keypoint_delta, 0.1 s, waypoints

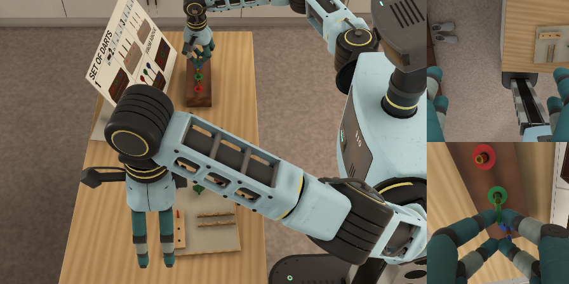R -54 1076 1222, 2 100 8, -96 0 28, 1, tips 19 -8 131, 19 10 131, -19 6 131, -19 -6 131. L -90 669 396, 0 100 0, -3 0 100, 112, tips 19 66 131, 19 -66 131, -19 -66 131, -19 66 131. Base. Camera 1194, -1 78 63, 100 1 0

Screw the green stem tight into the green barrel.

R504502494500500484524500500t500505498i500492497m500495498r500506498 L500500500500500499500500499 B500500501
